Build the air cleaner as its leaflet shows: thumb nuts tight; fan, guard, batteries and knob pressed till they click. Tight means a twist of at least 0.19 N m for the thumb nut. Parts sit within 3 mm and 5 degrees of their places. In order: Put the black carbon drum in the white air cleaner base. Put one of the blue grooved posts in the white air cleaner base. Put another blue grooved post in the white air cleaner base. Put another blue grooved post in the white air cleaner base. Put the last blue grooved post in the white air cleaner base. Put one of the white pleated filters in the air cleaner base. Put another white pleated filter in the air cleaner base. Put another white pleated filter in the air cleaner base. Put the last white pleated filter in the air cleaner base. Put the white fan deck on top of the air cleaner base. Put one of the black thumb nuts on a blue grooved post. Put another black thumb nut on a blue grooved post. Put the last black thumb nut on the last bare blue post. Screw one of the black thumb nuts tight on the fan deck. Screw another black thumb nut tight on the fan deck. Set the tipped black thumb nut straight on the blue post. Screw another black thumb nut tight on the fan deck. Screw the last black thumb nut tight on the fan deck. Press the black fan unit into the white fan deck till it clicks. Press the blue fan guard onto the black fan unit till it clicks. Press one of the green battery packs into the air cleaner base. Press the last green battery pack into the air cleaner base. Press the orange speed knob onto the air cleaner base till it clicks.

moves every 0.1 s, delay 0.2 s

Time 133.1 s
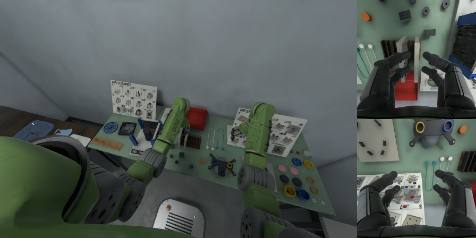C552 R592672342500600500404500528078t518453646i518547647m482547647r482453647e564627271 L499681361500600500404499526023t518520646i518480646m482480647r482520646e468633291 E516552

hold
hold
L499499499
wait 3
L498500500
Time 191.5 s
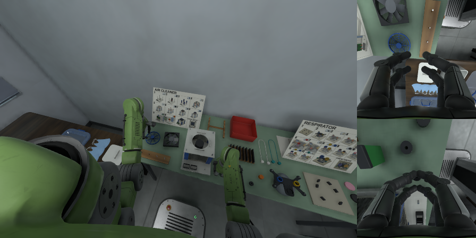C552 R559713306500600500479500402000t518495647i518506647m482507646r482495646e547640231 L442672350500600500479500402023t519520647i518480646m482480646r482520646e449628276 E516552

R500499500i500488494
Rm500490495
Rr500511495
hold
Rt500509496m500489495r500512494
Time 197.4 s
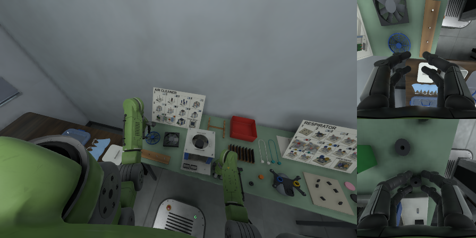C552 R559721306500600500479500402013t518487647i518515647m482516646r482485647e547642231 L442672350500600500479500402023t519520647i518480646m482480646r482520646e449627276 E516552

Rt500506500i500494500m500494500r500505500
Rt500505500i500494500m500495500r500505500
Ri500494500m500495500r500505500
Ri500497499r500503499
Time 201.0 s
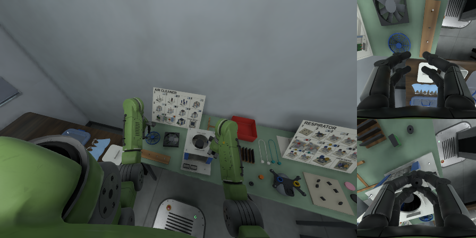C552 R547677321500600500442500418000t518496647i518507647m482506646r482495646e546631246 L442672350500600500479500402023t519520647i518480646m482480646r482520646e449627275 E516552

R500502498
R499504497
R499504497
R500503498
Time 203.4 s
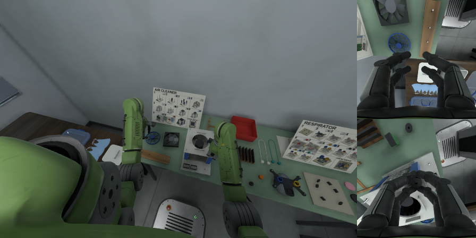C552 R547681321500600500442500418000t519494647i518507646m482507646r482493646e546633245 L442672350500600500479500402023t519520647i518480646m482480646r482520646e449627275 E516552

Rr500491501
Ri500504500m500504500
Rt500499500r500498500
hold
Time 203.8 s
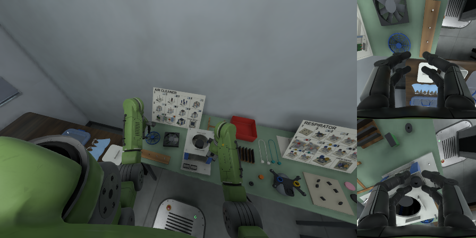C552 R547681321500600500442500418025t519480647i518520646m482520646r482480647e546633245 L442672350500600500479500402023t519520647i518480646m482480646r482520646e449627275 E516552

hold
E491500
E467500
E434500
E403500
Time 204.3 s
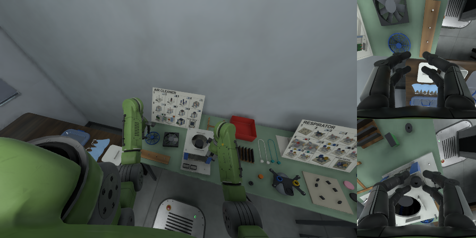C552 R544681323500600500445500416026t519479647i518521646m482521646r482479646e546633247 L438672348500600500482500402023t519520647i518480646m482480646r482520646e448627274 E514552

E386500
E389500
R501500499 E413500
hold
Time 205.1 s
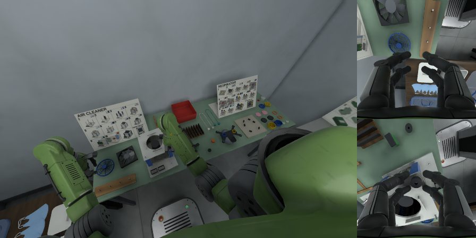C552 R482682334500600500502500400026t519479647i518521646m482521646r482479646e526633272 L380672295500600500541500409023t519520647i518480646m482480646r482520646e430628239 E480552

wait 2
R504486499500497500500t500501500i500499500r500501500
R510476500500492500500t500504499i500494499m500495499r500506499
R524489501500481500500t500502500i500498500m500499500r500502500
R537512502500471500500t500502499i500497499m500497499r500503499
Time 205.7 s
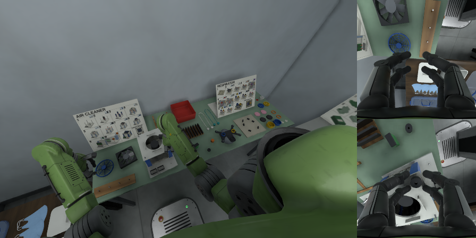C552 R483678333500600500505500400025t519480647i518520646m482521646r482479646e527631272 L380672295500600500541500409023t519520647i518480646m482480646r482520646e430627239 E479552

R544527502500466500500t500499501i500501501m500500501r500499501
R545531503500465500500
R545533503500464500500
R544533503500464500500
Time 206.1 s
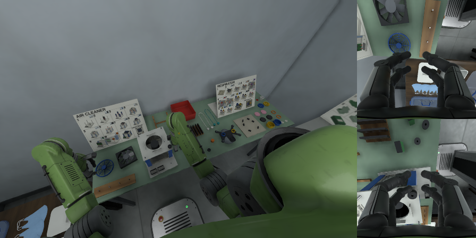C552 R497683335500600500544500410021t519481647i518518646m482519646r482482646e533633266 L380672295500600500541500409023t519520647i518480646m482480646r482520646e430628239 E479552

R544533502501465500500
R543533502501465500500
R540532502501467499500
R535530502501472499500
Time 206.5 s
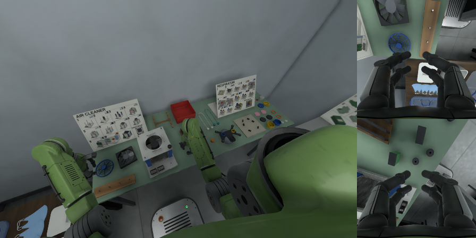C552 R515697336499600499582500443022t519481647i518519647m482519647r482481647e536635262 L380672295500600500541500409023t519520647i518480646m482480646r482520646e430628239 E479552

R523526501501482500500
R512521500501491500500
R504513500501496499500
R502506499
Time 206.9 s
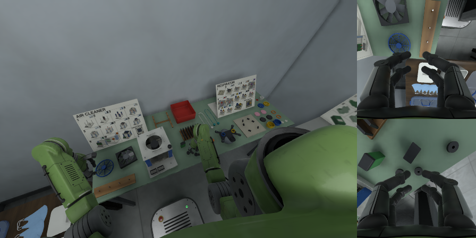C552 R527709337499600499597501474022t519481647i518519647m482519647r482481647e537637261 L380672295500600500541500409023t519520647i518480646m482480646r482520646e430628239 E479552

hold
hold
hold
R501509500
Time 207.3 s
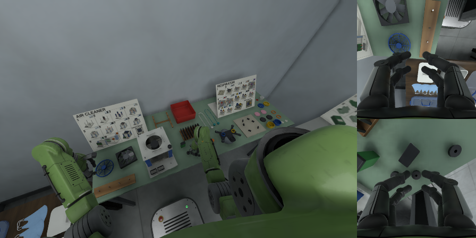C552 R528712337500600500597500476022t519481647i518519647m482519647r482481647e537637261 L380672295500600500541500409023t519520647i518480646m482480646r482520646e430628239 E479552

R503518500
R503522499
R501519499
R500512499
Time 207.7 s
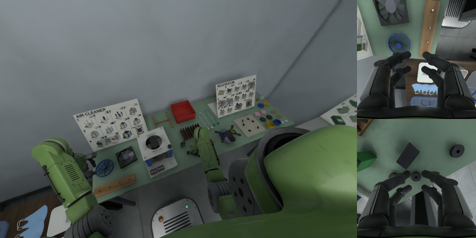C552 R529718337500600500597500476022t519481647i518519647m482519647r482481647e537639262 L380672295500600500541500409023t519520647i518480646m482480646r482520646e430628239 E479552

hold
hold
Rt500504500i500496500m500497500r500504500
Rt500506500i500494500m500495500r500506500
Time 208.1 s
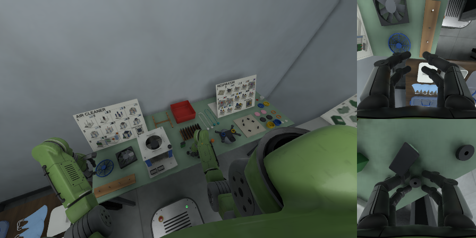C552 R529721337500600500597500476022t518481647i518519647m482519647r482481647e537640262 L380672295500600500541500409023t519520647i518480646m482480646r482520646e430628239 E479552

Rt500506500i500494500m500495500
Rt500506500i500494500m500495500r500506500
Rt500506500i500494500m500495500r500506500
Rt500506500i500494500m500495500r500506500
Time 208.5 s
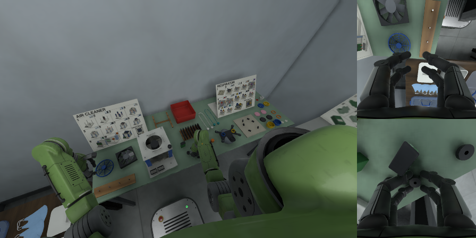C552 R529721337500600500597500476010t518487647i518513647m482514647r482486647e537640262 L380672295500600500541500409023t519520647i518480646m482480646r482520646e430628239 E479552

Rt500506500i500494500m500494500r500506500
R501497499m500494500r500505500
R500493499t500503499i500496499m500497499r500503499
R500484500t500506497i500491496m500494497r500507497
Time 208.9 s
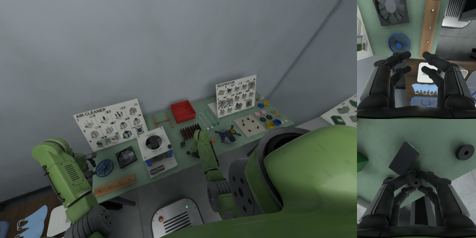C552 R529720337500600500597500476000t519494648i518507648m482508647r482493647e537639262 L380672295500600500541500409023t519520647i518480646m482480646r482520646e430628239 E479552

R500478499t500507497i500489495m500491496r500510496
R501482500t500510495i500484493m500486494r500514493
Rt500510495i500484493
Ri500486493m500488494r500512494
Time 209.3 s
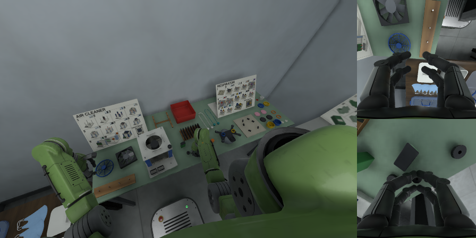C552 R529714337500600500597500476000t519495647i518506647m482507647r482495647e537638261 L380672295500600500541500409023t519520647i518480646m482480646r482520646e430628239 E479552

hold
Rr500513494
Ri500485493m500487494
Rt500510495
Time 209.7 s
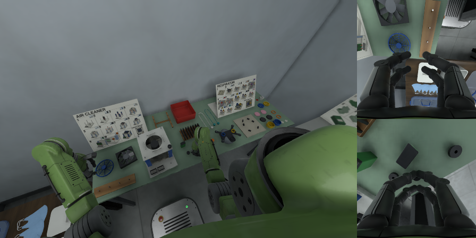C552 R529713337500600500597500476000t519495647i518506647m482506646r482495647e537638261 L380672295500600500541500409023t519520647i518480646m482480646r482520646e430627239 E479552

R500500499
hold
R500500499
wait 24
R500493499t500507496i500488494m500490495r500510495
R500487499t500495499i500501498m500503499r500497499
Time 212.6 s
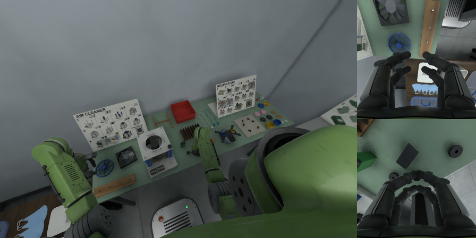C552 R529714337500600500597500476000t519495647i518506647m482506646r482495647e537638261 L380672295500600500541500409023t519520647i518480646m482480646r482520646e430628239 E479552

R500488499t500482500i500517499m500517500r500482500
Rt500479500i500522500m500521500r500478500
R501499499m500517501
hold
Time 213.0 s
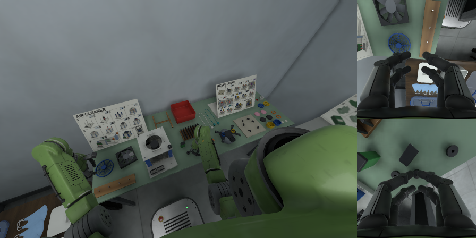C552 R529710337500600500597500476023t518479647i518518646m482519646r482482646e537637261 L380672295500600500541500409023t519520647i518480646m482480646r482520646e430628239 E479552

Rr500496500
Rt500499500
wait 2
R501503499500488500500t500505500i500495500m500495500r500505500
R502506499500477500500
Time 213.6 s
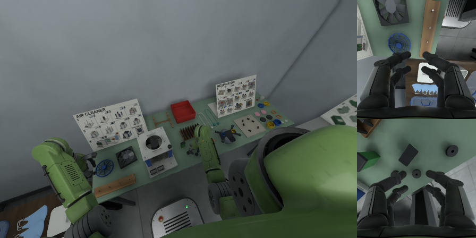C552 R529710337500600500597500476040t518472646i518528647m482527647r482472646e537637261 L380672295500600500541500409023t519520647i518480646m482480646r482520646e430628239 E479552

R502505499500479501500t500505500i500495500m500495500r500505500
R501502499500489501500t500505500i500495500m500495500r500505500
R501501499500496500500t500501500i500498500m500498500r500502500
Rt500505499i500493498m500492498r500507498
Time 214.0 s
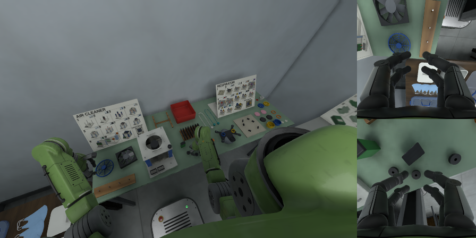C552 R529712337500600500600500501028t518479646i518522647m482522647r482478646e537637261 L380672295500600500541500409023t519520647i518480646m482480646r482520646e430628239 E479552

Rt500501500i500499500m500499500r500501500
Rt500504499i500495499m500495499r500505499
Rt500500501i500501501m500502501r500499501
hold
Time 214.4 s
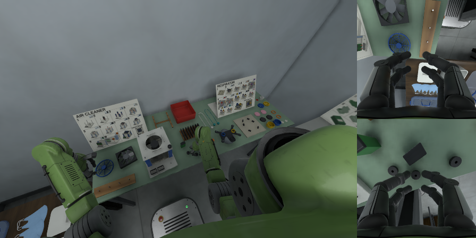C552 R529712337500600500600500502020t518482646i518518646m482517646r482482646e537637261 L380672295500600500541500409023t519520647i518480646m482480646r482520646e430628239 E479552

R500501499
R500509499t500499500
R500518499
R501521499
R501518499
R501511499
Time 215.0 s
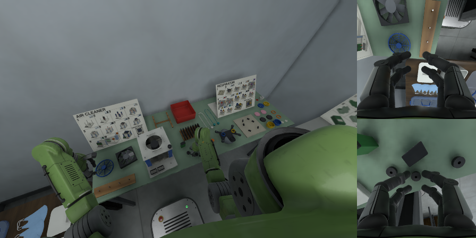C552 R529718337500600499600500502022t518481647i518519647m482519647r482481646e537638262 L380672295500600500541500409023t519520647i518480646m482480646r482520646e430628239 E479552

R500503499
hold
hold
Rt500503500i500497500m500497500r500502500
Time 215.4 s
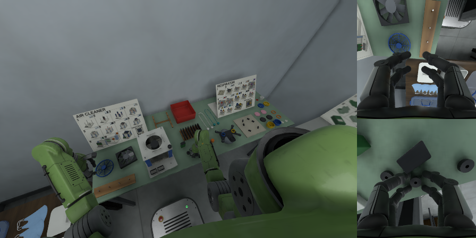C552 R529721337500600500600500502022t518481647i518519647m482519647r482481646e537639262 L380672295500600500541500409023t519520647i518480646m482480646r482520646e430628239 E479552

Rt500505500i500495500m500495500r500505500
Rt500505500i500495500m500495500
Rt500505500i500495500m500495500r500505500
Rt500505500i500495500m500495500r500505500
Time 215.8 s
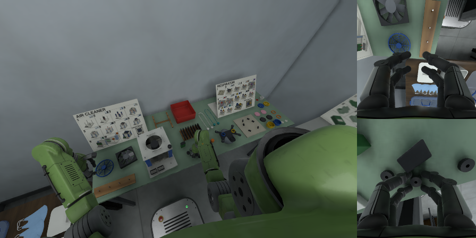C552 R529721337500600500600500502012t518486647i518514647m482514647r482485646e537639262 L380672295500600500541500409023t519520647i518480646m482480646r482520646e430628239 E479552

Rt500505500i500495500m500494500r500505500
Rt500505500i500495500m500494500r500505500
Rt500505500i500495500m500494500r500505500
Rt500504500i500495500m500495500r500505500
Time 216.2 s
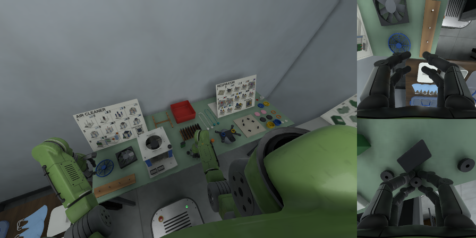C552 R529721337500600500600500502002t518492647i518509647m482509647r482490647e537639262 L380672295500600500541500409023t519520647i518480646m482480646r482520646e430628239 E479552

Rt500502499i500496499m500496499r500503499
Rt500507497i500490496m500490496r500509496
Rt500510495i500485493m500485493r500514493
Rt500511495m500485492r500514493
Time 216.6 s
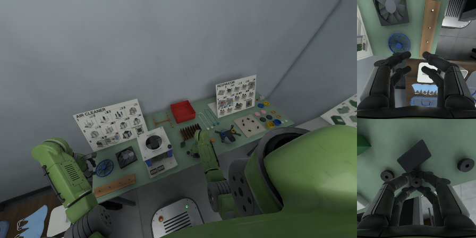C552 R529721337500600500600500502000t519494647i518506647m482506647r482493647e537639262 L380672295500600500541500409023t519520647i518480646m482480646r482520646e430628239 E479552

R500497499m500486493
R501492499i500486493
R501483499
R500477500
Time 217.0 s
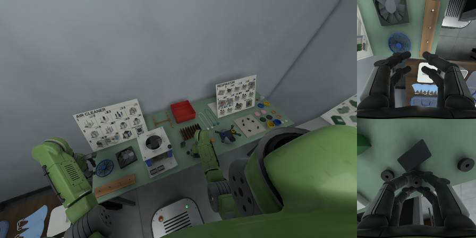C552 R529719336500600500600500502000t519495646i518506647m482504647r482493646e537639262 L380672295500600500541500409023t519520647i518480646m482480646r482520646e430627239 E479552

R500483499
hold
hold
R501500500
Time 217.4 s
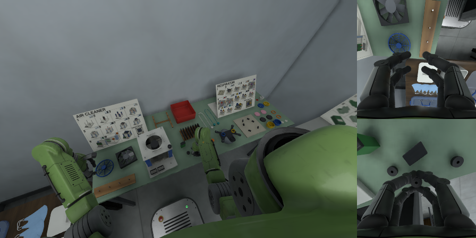C552 R529713337500600500600500502000t519495646i518506647m482504647r482493646e537637261 L380672295500600500541500409023t519520647i518480646m482480646r482520646e430628239 E479552

hold
hold
R500484500
R497468501
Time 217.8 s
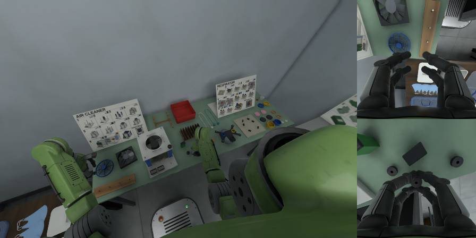C552 R529713337500600500600500502000t519495646i518506647m482504647r482493646e537637261 L380672295500600500541500409023t519520647i518480646m482480646r482520646e430627239 E479552

R488456505
R478454510
R466460517
R457469522
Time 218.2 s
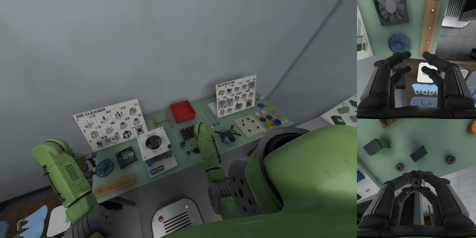C552 R525698339500600500600500502000t519495646i518506647m482504647r482493646e536634263 L380672295500600500541500409023t519520647i518480646m482480646r482520646e430628239 E479552

R453474524
R452475524
R452476523
R452477523
